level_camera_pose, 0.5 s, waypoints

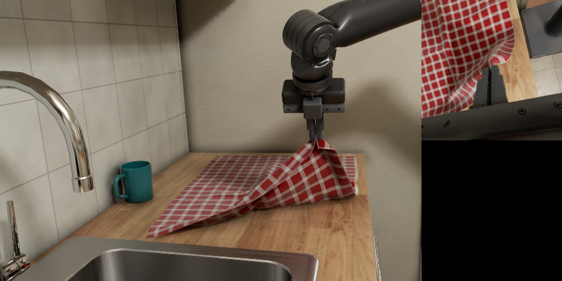R 199 181 846, 15 85 51, 95 1 -30, 3. Camera 369, -2 21 98, 100 7 0
R550545461515585551595501470003

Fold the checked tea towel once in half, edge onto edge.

R550523482513589543594502466005
